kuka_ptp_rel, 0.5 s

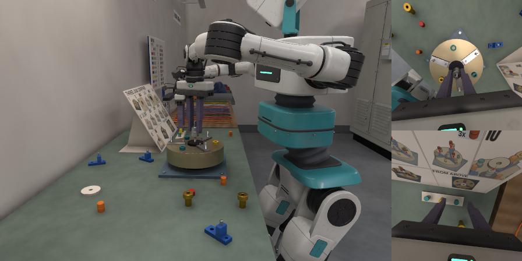R joints 69 84 -74 95 -92 85 24, 396 -511 876, 0 0 -100, -23 -97 0, 68. L joints 102 6 -93 94 -79 87 135, 385 -48 965, 1 -1 -100, 73 -68 1, 25. Torso joints 350. Base. Camera 509 881 1192, -13 -96 -24, -99 14 -1

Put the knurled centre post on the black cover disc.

R: PTP_REL {A1 0.02, A2 -0.06, A3 0.01, A4 -0.14, A5 0.04, A6 0.06, A7 -0.30}
R: GRIP(38.0)
L: PTP_REL {A1 -0.09, A2 0.36, A3 -0.11, A4 0.26, A5 -0.14, A6 -0.11, A7 -0.11}
L: GRIP(0.0)
